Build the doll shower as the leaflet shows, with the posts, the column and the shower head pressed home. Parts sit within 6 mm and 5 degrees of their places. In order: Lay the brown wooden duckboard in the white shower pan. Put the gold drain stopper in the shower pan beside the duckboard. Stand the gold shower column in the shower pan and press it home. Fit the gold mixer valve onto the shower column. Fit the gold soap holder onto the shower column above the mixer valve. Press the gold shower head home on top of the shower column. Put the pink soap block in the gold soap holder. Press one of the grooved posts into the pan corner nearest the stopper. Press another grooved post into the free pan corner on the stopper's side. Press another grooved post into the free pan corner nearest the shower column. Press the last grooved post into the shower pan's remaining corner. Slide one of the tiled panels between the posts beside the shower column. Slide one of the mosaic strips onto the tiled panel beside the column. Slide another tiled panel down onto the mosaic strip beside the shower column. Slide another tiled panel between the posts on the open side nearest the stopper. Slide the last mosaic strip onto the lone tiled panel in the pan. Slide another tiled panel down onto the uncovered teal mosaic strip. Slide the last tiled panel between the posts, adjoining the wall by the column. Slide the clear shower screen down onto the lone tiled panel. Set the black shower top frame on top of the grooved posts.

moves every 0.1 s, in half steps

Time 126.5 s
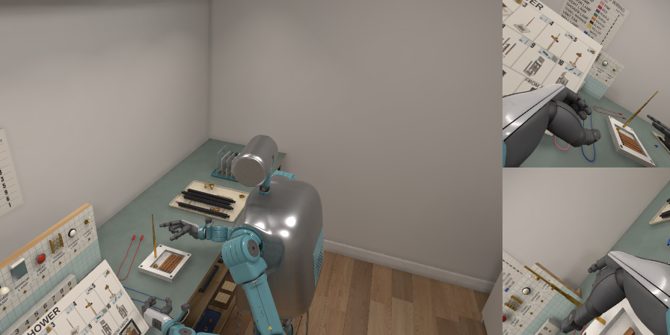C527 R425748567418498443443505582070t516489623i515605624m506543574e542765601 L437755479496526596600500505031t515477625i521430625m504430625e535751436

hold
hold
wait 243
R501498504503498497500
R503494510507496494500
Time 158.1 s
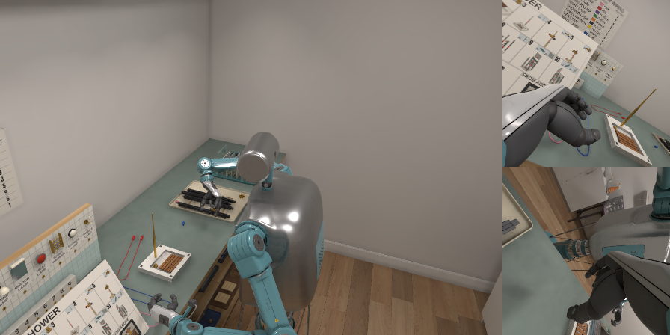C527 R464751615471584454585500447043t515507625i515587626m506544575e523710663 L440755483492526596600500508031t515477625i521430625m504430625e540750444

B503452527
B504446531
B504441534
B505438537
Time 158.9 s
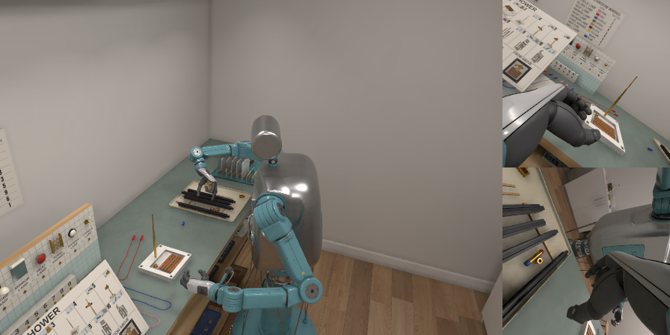C527 R456751651482584448595500468043t515507625i515587626m506544575e504710707 L462755517471526592595500530031t515477625i521430625m504430625e566750497

B504445532
B503451528
B503459523
B502469518
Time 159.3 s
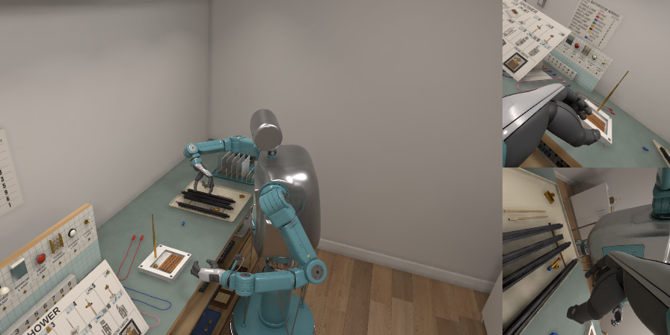C527 R451751663487584447597500475043t515507625i515587626m506544575e493710724 L468755530464526589593500538031t515477625i521430625m504430625e574750520

B501478513
B500488508
hold
R500500498
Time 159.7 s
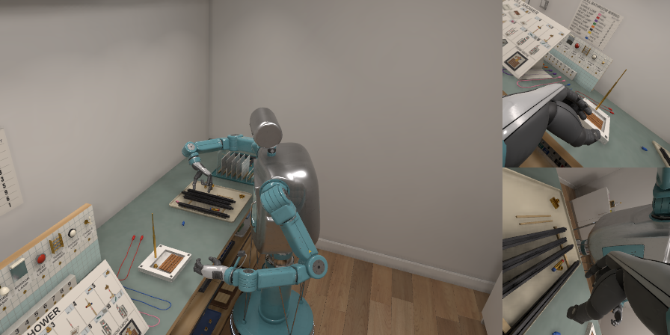C527 R449751665488584446597500477043t515507625i515587626m506544575e490710729 L469755533462526589592500540031t515477625i521430625m504430625e576750527

hold
hold
hold
hold
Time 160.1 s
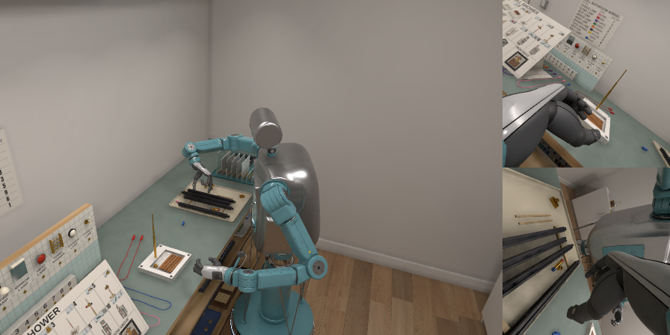C527 R449751665488584447597500477043t515507625i515587626m506544575e490710729 L469755532462526589592500540031t515477625i521430625m504430625e576750527

R506504499
R514508499
R524512499
R532516497
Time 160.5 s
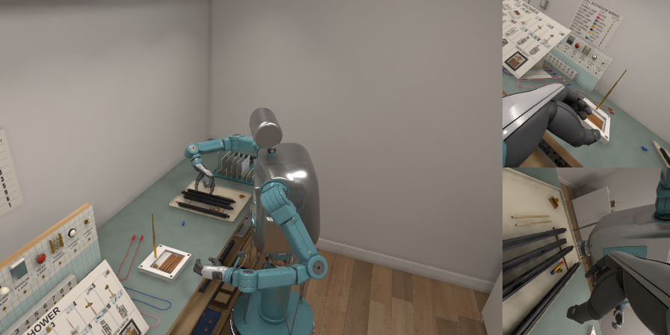C527 R453753665488584447597500477043t515507625i515587626m506544575e492710730 L469755532462526589592500540031t515477625i521430625m504430625e576750527

R543524496
R549528497
R549532497
R543532496
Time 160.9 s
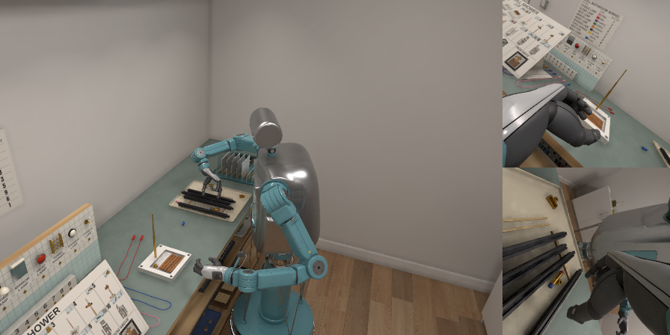C527 R463760664487584447597500477043t515507625i515587626m506544575e498711734 L469755532462526589592500540031t515477625i521430625m504430625e576750527

R532534497
R523536496502500500500
R512532497
R506528501500500500500
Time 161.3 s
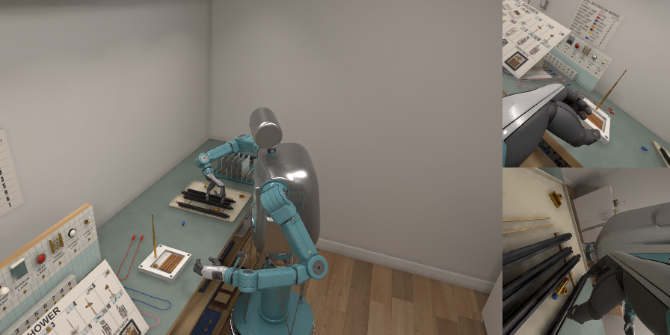C527 R467766663487584447597500477043t515507625i515587626m506544575e501712735 L469755532462526589592500540031t515477625i521430625m504430625e576750527

R502520500
R500514500
hold
hold
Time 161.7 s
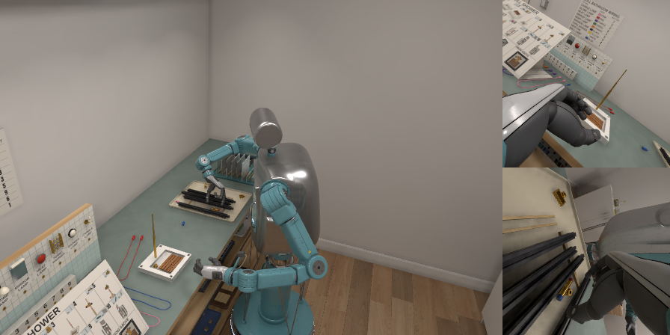C527 R467769664487584447597500477043t515507625i515587626m506544575e501714734 L469755532462526589592500540031t515477625i521430625m504430625e576750527

hold
R500500500
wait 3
R500506500t500501500i500499500m500500499
R502510502t500506500i500495500m500500498
R502516502t500501500i500500499m500500499
R504522504t500505500i500496500m500500499
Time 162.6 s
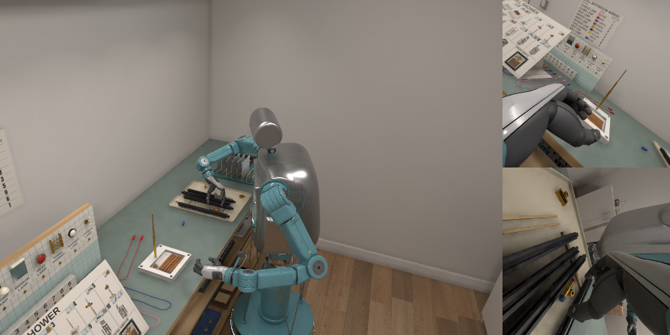C527 R467771664487584447597500477039t515510625i515584626m506544573e502714734 L469755532462526589592500540031t515477625i521430625m504430625e576750527

R504520502t500498500i500502500m500500501
R502512500
R500506500
hold
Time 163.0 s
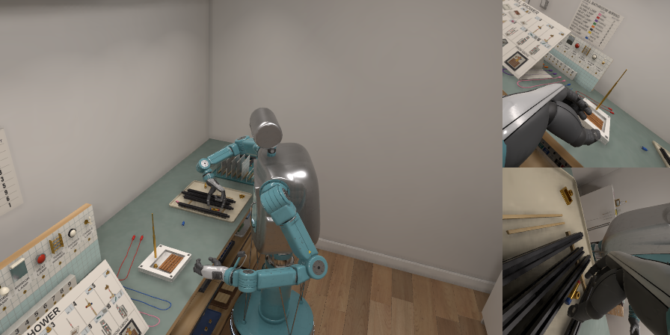C527 R468774664487584447597500477041t515509625i515586626m506544574e502715734 L469755532462526589592500540031t515477625i521430625m504430625e576750527

hold
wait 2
R500502500
R500504498
R500504498
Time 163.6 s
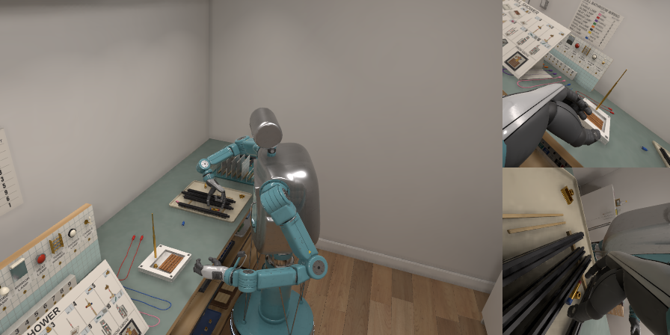C527 R468775664487584447597500477041t515508625i515586626m506544574e502715734 L469755532462526589592500540031t515477625i521430625m504430625e576750527

R500504498
R500504498
R500504498
R500504498e494496499
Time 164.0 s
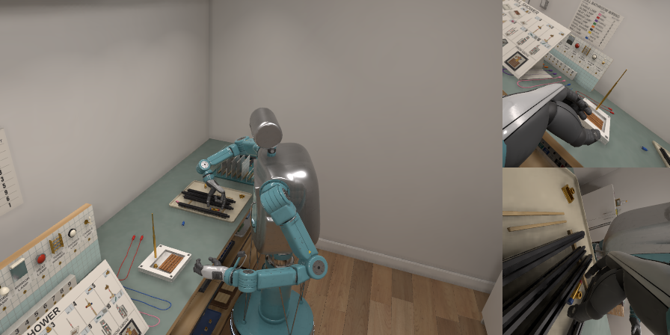C527 R468776664487584447597500477041t515508625i515586626m506544574e502716734 L469755532462526589592500540031t515477625i521430625m504430625e576750527

R500504498
R498504500
R500504500
R500504498
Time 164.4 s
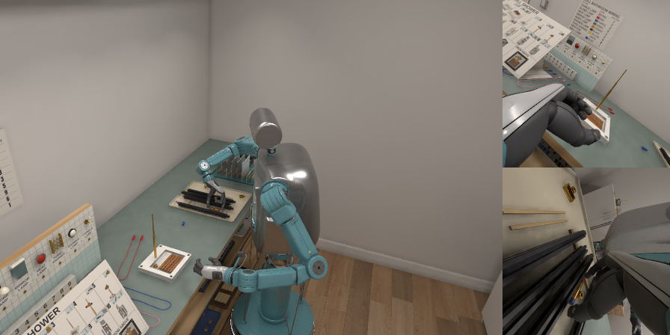C527 R468776663487584447597500477041t515508625i515586626m506544574e501715734 L469755532462526589592500540031t515477625i521430625m504430625e576751527

R500504498
R500504498
R500500500
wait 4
Ri500499500
hold
R498500498
R494500497
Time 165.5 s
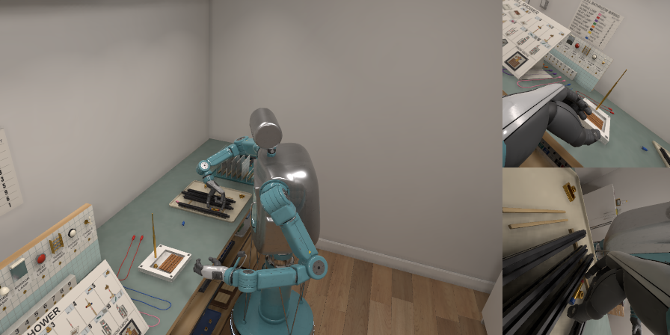C527 R468777663487584447597500477042t515508625i515586625m506544574e501716733 L469755532462526589592500540031t515477625i521430625m504430625e576751527

R492500495
R492500495
R496502498
R498504500
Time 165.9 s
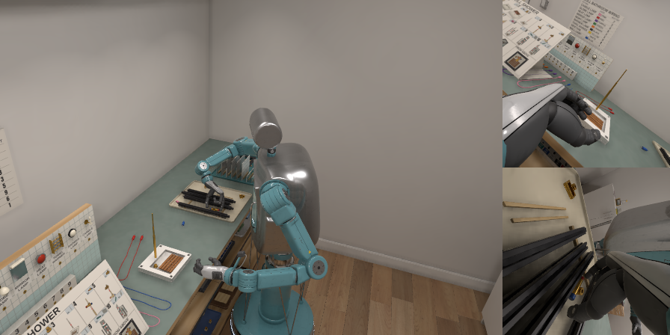C527 R466777662487584447597500477041t515508625i515585626m506544574e500716733 L469755532462526589592500540031t515477625i521430625m504430625e576751527

R498504500
R498502500
R498502502
R498504502
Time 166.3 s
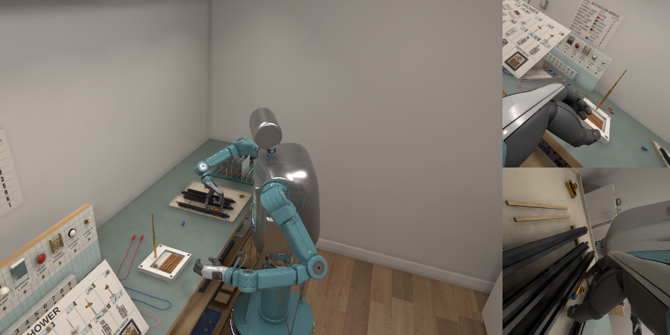C527 R466777662487584447597500477041t515508625i515585626m506544574e500717732 L469755532462526589592500540031t515477625i521430625m504430625e576751527

R498504502
R498504500
hold
R500502500
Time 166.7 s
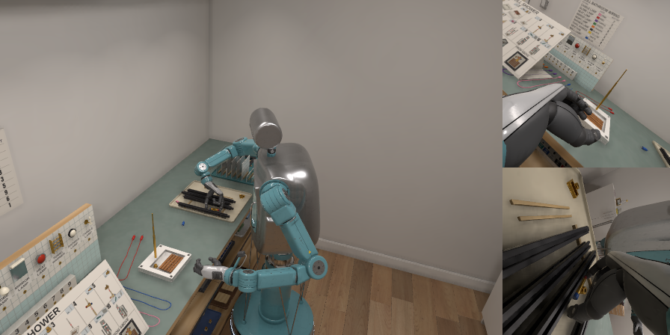C527 R465778662487584447597500477041t515508625i515585626m506544574e499717732 L469755532462526589592500540031t515477625i521430625m504430625e576751527

R500502500
R500502500
R500502500
R500502500
R500502500
Ri500501500
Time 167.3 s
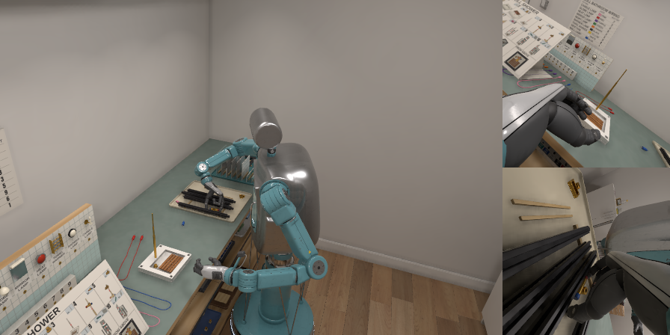C527 R465779663487584447597500477042t515508625i515586625m506544574e499717732 L469755532462526589592500540031t515477625i521430625m504430625e576751527

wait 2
Ri500499500
R500500502t500505500i500494500m500500499
Rt501510500i501489500m500500497
R500500502t501514499i501486499
R500500502t501514499i501487499m500500497
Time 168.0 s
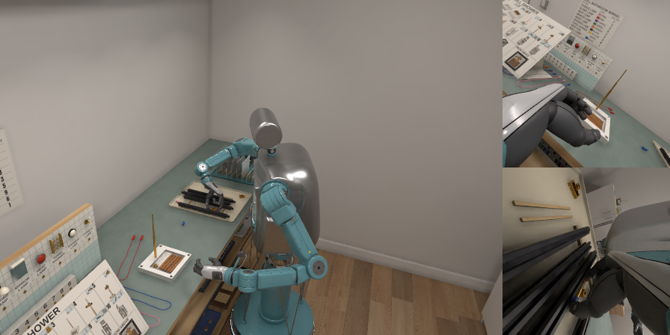C527 R465778663487584447597500477031t515515624i515578625m506544572e499717732 L469755532462526589592500540031t515477625i521430625m504430625e576751527

Rt501513498i501487498m500500497
Rt501513498i501487498m500500497
Rt501513498i501486498m500500497
Rm500500497
Rm500500497
hold
Rm500500497
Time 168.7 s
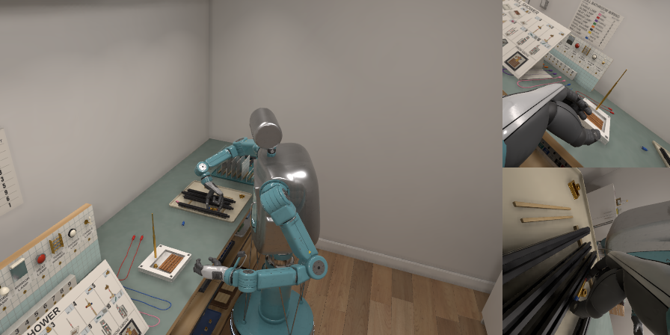C527 R465778663487584447597500477030t515516624i515577625m506544565e500717732 L469755532462526589592500540031t515477625i521430625m504430625e576751527

hold
hold
R500498500m500501498
R500496500
R500492500
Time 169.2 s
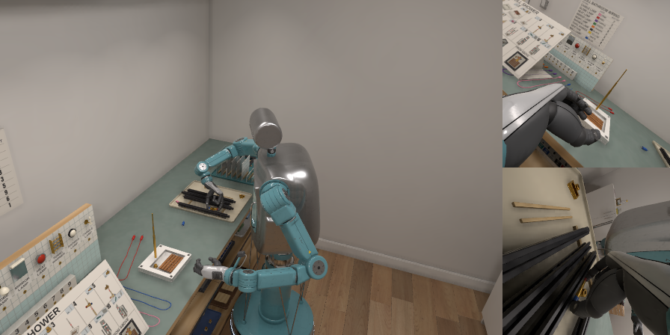C527 R465778663487584447597500477030t515516624i515577625m506545563e500717732 L469755532462526589592500540031t515477625i521430625m504430625e576751527

R500490500
R500486500
R502482500
R502478500
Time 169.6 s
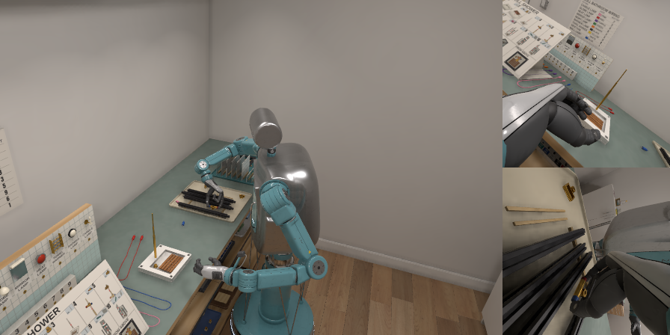C527 R466775663487584447597500477030t515516624i515577625m506545562e500716733 L469755532462526589592500540031t515477625i521430625m504430625e576751527

R500478500
R498482500
R500486500500500498500
R500492500
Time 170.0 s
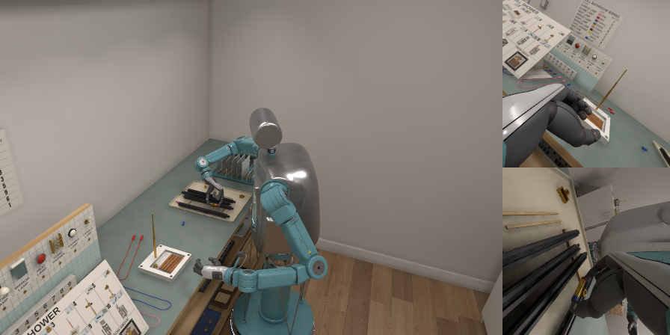C527 R466771663488584447597500477030t515516624i515577625m506545562e500715733 L469755532462526589592500540031t515477625i521430625m504430625e576751527

hold
hold
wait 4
R500490500
R500478500
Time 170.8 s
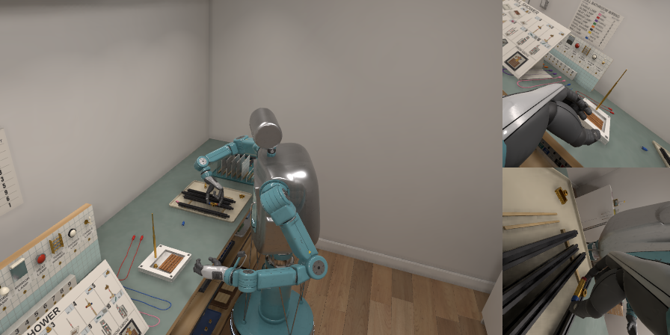C527 R466770663488584447597500477030t515516624i515577625m506545562e500714733 L469755532462526589592500540031t515477625i521430625m504430625e576751527

R500460500
R498444498500502500500
R493434489500506500500
R486432478500512500500
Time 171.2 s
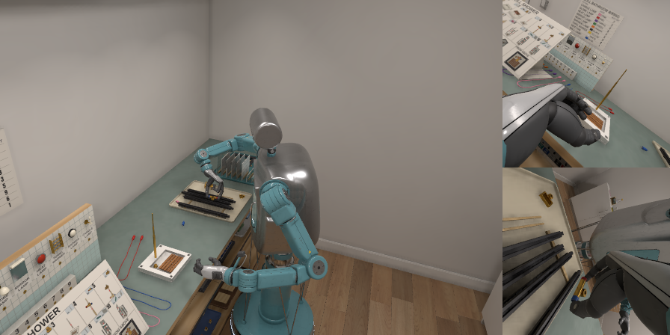C527 R465758662486584448597500474030t515516624i515577625m506545562e500711735 L469755532462526589592500540031t515477625i521430625m504430625e576751527

R479436468498518500500e486482499
R472444457498524500500
R465452446500530500500
R462456440500534500500
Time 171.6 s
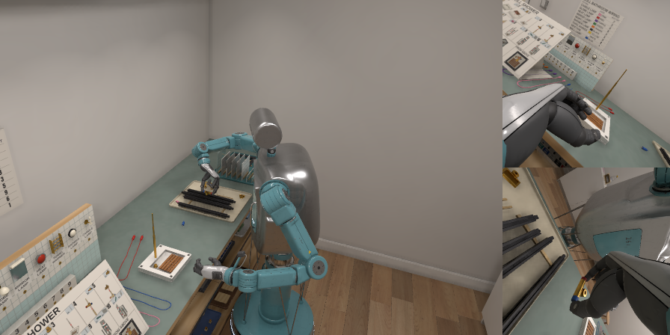C527 R458746652476584452590500456030t515516624i515577625m506545562e496708733 L469755532462526589592500540031t515477625i521430625m504430625e576751527

R462458438498536500500
R462458440498536500500t500513498
R462458440500536502500
R460458437500536502500e463484474
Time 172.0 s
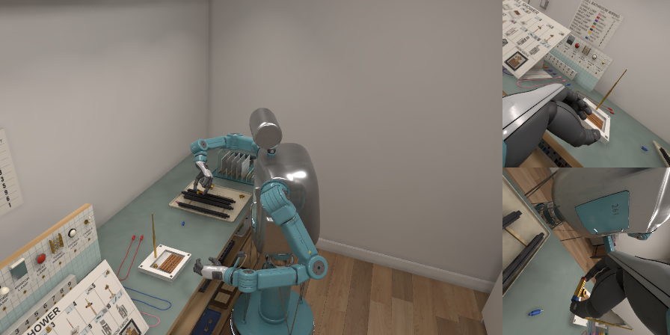C527 R449737639464584460575500434030t515516624i515577625m506545562e488708728 L469755532462526589592500540031t515477625i521430625m504430625e576751527

R461460436498536500500
R461460436498536500500
R462460438500536500500
R462460440500536502500
